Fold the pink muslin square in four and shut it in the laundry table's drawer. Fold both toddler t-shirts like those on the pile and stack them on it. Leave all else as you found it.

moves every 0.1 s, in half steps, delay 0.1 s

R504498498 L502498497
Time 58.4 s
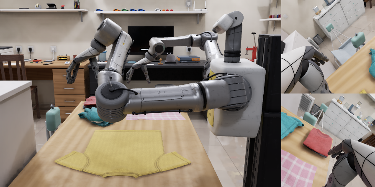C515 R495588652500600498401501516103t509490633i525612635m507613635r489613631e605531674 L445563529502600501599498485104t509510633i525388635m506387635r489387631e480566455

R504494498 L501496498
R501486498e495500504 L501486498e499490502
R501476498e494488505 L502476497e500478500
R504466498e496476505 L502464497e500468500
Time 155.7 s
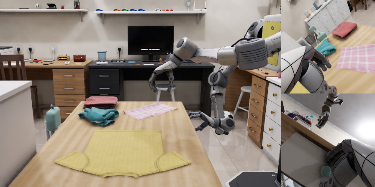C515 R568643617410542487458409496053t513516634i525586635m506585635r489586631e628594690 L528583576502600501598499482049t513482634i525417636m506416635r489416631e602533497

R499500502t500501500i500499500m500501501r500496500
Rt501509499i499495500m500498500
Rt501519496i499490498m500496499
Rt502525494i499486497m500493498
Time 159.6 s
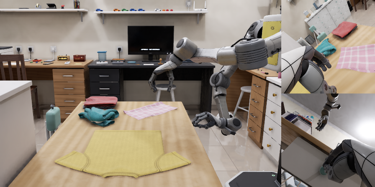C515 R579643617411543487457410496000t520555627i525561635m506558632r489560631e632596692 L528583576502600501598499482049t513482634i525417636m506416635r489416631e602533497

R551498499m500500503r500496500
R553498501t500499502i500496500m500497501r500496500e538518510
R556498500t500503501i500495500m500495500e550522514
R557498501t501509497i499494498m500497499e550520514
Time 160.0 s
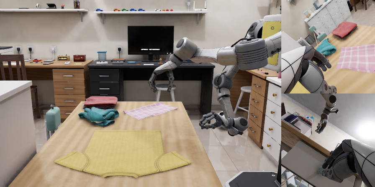C515 R589643617411543487457410496000t517543634i525558636m506559636r489556631e638599694 L528583576502600501598499482049t513482634i525417636m506416635r489416631e602533497

R556498500t502522490i497486494m500493496e542516508
R556500500t503528487i496483492m500492496e542516508
R554500499t504533483i495479490m499490496e547516508
R551500499t504532484e543514506
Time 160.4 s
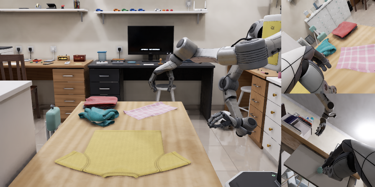C515 R601643617411543487457410496000t518548633i523557636m507554634r489555631e648603696 L528583576502600501598499482049t513482634i525417636m506416635r489416631e602533497

R547498498t504531483e540512504
R541498499t502523488i494480491m500498498e542512505
R538500500t501517492i494484493m501501500e535508504
R534500501t501518491i493484493e524506501
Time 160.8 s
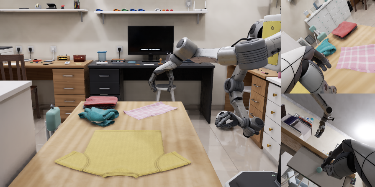C515 R611643616411543487457410496000t519554632i529557636m505548632r489555631e657606697 L528583576502600501598499482049t513482634i525417636m506416635r489416631e602533497

R528500499t502519490i492484493m500499500e520504500
R523500500t501517491m500499500e522504502
R513500500t501516492i493483493e513502503
Rt501514493i492486494m500500499
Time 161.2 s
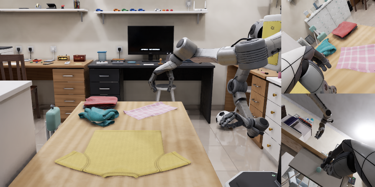C515 R617643616411543487457410496000t520555631i530556636m506549632r489555631e663607698 L528583576502600501598499482049t513482634i525417636m506416635r489416631e602533497

Rt501513493m500501500
Rt501514493i494483493m500501500
Rt502520489i495478490m500498499
Rt502523488i495477490
Rt502523488
Rt502521489
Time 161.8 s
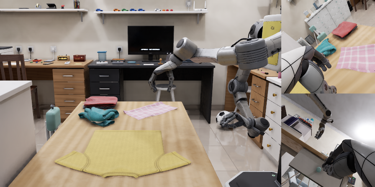C515 R618643616411543487457410496000t519555631i526560637m506549631r489555631e663607698 L528583576502600501598499482049t513482634i525417636m506416635r489416631e602533497

Rt501516492i495480492m500500501
Rt501514493i495481493
Rt501513494i496482493m500501501
Rt500509496i497484494m500502501
Rt500507497i497486495
Rt500509497i495487495
Rt500510496i495486495
Rt500508497i496487495
Rt500503498i497489496m500503501
Rt500503499
Rt500507497i496487495m500501501
Rt501514493i496483493m500499500
Rt501512494i496484494m501500500
Rt500510495i496485494m500501500
Rt501513494i495484493m500499500
Rt501516493i495482493
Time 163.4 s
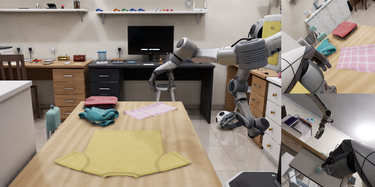C515 R618643616411543487457410496000t519554632i526560637m506550632r489555631e663607698 L528583576502600501598499482049t513482634i525417636m506416635r489416631e602533497

Rt501518491i495481492m500498499
Rt501513494i496483493m500501500
Rt500506497i498486495m500502501
Rt500510496i497484494m500501501
Rt501513494i496483493m500499500
Rt501513494m500500499
Rt500507497i496487495m500502501
Rt500510496i495486495m500501501
Rt501514493i495483493m500499500
Rt500510495i496485494m500501500
Rt500507497i496487495
Rt500511495i494486494m500501500
Rt501517492i494482493m500498500
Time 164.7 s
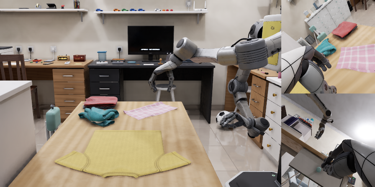C515 R618643616411543487457410496000t519554632i527559637m506550632r489555631e663607698 L528583576502600501598499482049t513482634i525417636m506416635r489416631e602533497

Rt501517491i495481492m500498499
Rt501514493i495482493m500499500
Rt500508497i495487495m500502501
Rt501512494i493485494m500501500
Rt500511495i495485494
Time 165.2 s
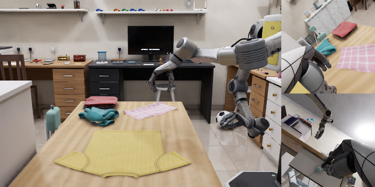C515 R618643616411543487457410496000t519554632i527559637m506549632r489555631e663607698 L528583576502600501598499482049t513482634i525417636m506416635r489416631e602533497

Rt500510495m500501500
Rt501514493i496482493m500499500
Rt501516492i496481492
Rt501518491i494481492m500498499
Rt501515493i493484494m500499500
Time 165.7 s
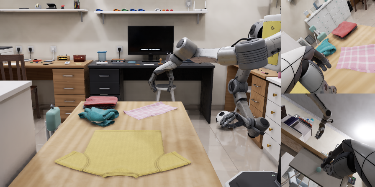C515 R618643616411543487457410496000t519555631i529557636m506549632r489555631e663607698 L528583576502600501598499482049t513482634i525417636m506416635r489416631e602533497

Rt501515493i494484493
Rt501514493m500501500
Rt500508497i496486495m500502501
Rt500511495i495485494m500501500
Rt501514493i494483493m500499499
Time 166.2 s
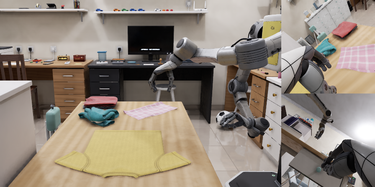C515 R618643616411543487457410496000t519555632i527559637m506549632r489555631e663607698 L528583576502600501598499482049t513482634i525417636m506416635r489416631e602533497

Rt500509496i495486494m500501500
Rt501512494i495484493m501500500
Rt501515493i495482493m500499500
Rt501517491i494481492
Rt501515493i494483493
Rt501512494i495483493m500499500
Rt501513494
Rt500512495i495484494m500501500
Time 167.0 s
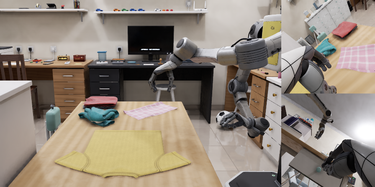C515 R618643616411543487457410496000t519555631i528559637m506549633r489555631e663607698 L528583576502600501598499482049t513482634i525417636m506416635r489416631e602533497

Rt500510495i495485494
Rt500508496i495486494m500501500
Rt500510495i495484494
Rt501518491i494481492m500498499
Rt502521489i494478491m500497499
Rt501518490i495479491m500498499
Rt501515493i496480492m500499500
Rt501513494i496482493m500501500
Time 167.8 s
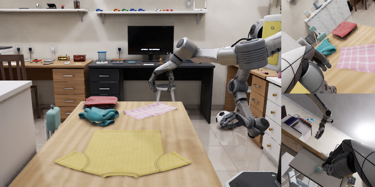C515 R618643616411543487457410496000t520555631i527560637m506549632r489555631e663607698 L528583576502600501598499482049t513482634i525417636m506416635r489416631e602533497

Rt501514494i494483493m501500500
Rt500511495i494485494m500501500
Rt500510495
Rt500507497i495487495m500501501
Rt500510495i495484494m500500501
Rt501513494i495483493m500499500
Rt500509496i496485494m500501500
Rt500509496
Rt500511495i495484494m500501500
Rt501514493i494483493m500499500
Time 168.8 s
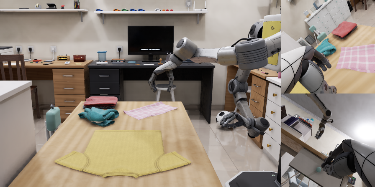C515 R618643616411543487457410496000t519555632i527560637m506549632r489555631e663607698 L528583576502600501598499482049t513482634i525417636m506416635r489416631e602533497

Rt501514493
Rt501513494
Rt501512494i496483493m500501500
Rt500511495
Rt501513494
Rt501517492i495480492m500499500
Rt501518491
R502498501502500501500t501517492
R493500502506500505500t500511494i496483493m500501500r500501500
R482500501512498507500t499501499i497489496m500503501
R472500501520498510500t498489503i498497498m501509503r500504500
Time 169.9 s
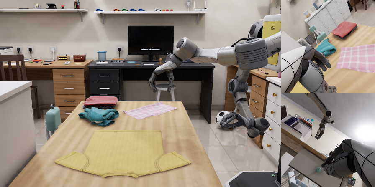C515 R617643616410542487459409494000t520555632i527560637m506549632r489555631e663607698 L528583576502600501598499482049t513482634i525417636m506416635r489416631e602533497

R465500503524498511500t498490503i498497499m501507503r500501500
R460502502527498514500t498488503i499500499m501509503r500504500
R459502501529498515500t498491502i498497499m500505502r500501500
R456502498532498517500t498489502i498501499m500508502r500504500
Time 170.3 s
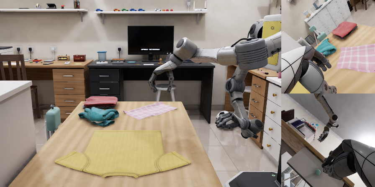C515 R610643616407536493466408478000t519551632i527560637m506553633r489558631e657606697 L528583576502600501598499482049t513482634i525417636m506416635r489416631e602533497

R453504499534496519500t499497501i499500500m500502501r500500499
R450504499535496517500t499496500i500504500m500504500r500503500
R448502502533496516500t500499500i500501500m500501500r500501500
R450502502532498517500t499496500i500504500m500504500r500504500
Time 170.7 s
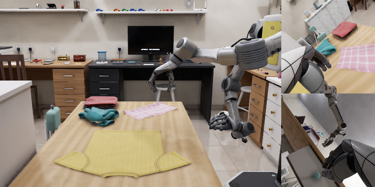C515 R600644615403524498479413455002t517541635i525560636m507560636r489560631e650603696 L528583576502600501598499482049t513482634i525417636m506416635r489416631e602533497

R450502502532498517500t500499500i500501500m500501500r500501500
R452502500529498515500t499496500i500504500m500504500r500504500e457482494
R453500502526498512500t500499500i500500499m500501500r500500501e458482495
R453500502523498510500t499497500i500503500m500504500r500503500e465484496
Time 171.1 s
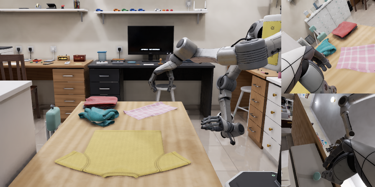C515 R589644615401512501490424436008t516538634i525563636m506563635r489564631e641600694 L528583576502600501598499482049t513482634i525417636m506416635r489416631e602533497

R455498503521498509500t500499500i500501500m500501500r500501500
R460498502515498507500t499496500i500504500m500504500r500504500
R463498502509498505500t499494500i500507500m500506500r500507500
R466498501t499491500i500510500m500509500r500509500
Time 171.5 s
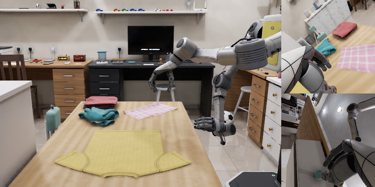C515 R579644615400505501496434425014t516535634i525565635m507566635r489566631e635597694 L528583576502600501598499482049t513482634i525417636m506416635r489416631e602533497

R469500501t498490500i500511500m500510500r500511500
R472500501t498489500i500510500m500511500r500510500
R469498501i500507500m500507500r500507500
R470496499
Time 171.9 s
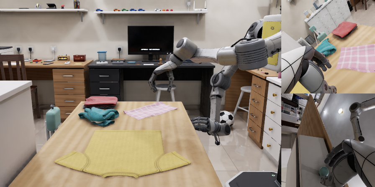C515 R572645615400503500498435424038t514524635i525578635m507578635r489579631e632596692 L528583576502600501598499482049t513482634i525417636m506416635r489416631e602533497

R474496500
R482498501
R487498500
R492498501
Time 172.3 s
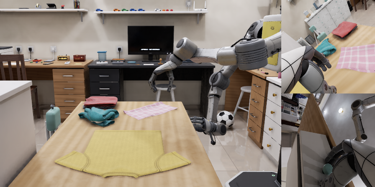C515 R567644615400504500498435424045t513520635i525582635m506581635r489582631e630595690 L528583576502600501598499482049t513482634i525417636m506416635r489416631e602533497

hold
Rt500501499
Rt501505499i500498500m500498500r500497500
Rt501506499i500496500m500496500r500495500
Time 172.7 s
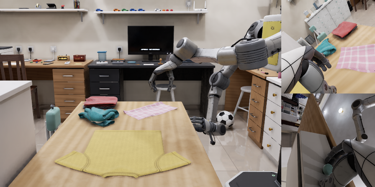C515 R566644615400504500498435424045t514520634i525581635m506581635r489582631e630595690 L528583576502600501598499482049t513482634i525417636m506416635r489416631e602533497

Rt501504500i500496500r500495500
Rt501505500i500493500m500494500r500495500
Rt500502500i500491500r500495500
Rt500502500i500495500m500496500r500495500
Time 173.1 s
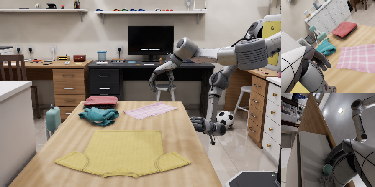C515 R566644614400503500498435424034t515526634i525578635m506575635r489576631e630595690 L528583576502600501598499482049t513482634i525417636m506416635r489416631e602533497

Rt500502501i500494500m500496501r500496500
Ri500495500
Rt500503500m500498500
Rt501510498i499493498m500496499
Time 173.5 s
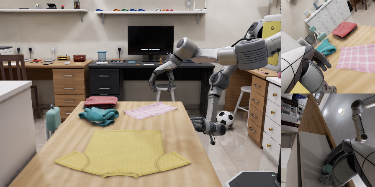C515 R566644614400504500498435424027t515528635i525572636m506571636r489571631e630595690 L528583576502600501598499482049t513482634i525417636m506416635r489416631e602533497

Rt502522494i499488497m500493498
Rt503532488i498482494m500490497r500494500
Rt505540481i498480492m500489496
Rt504537481
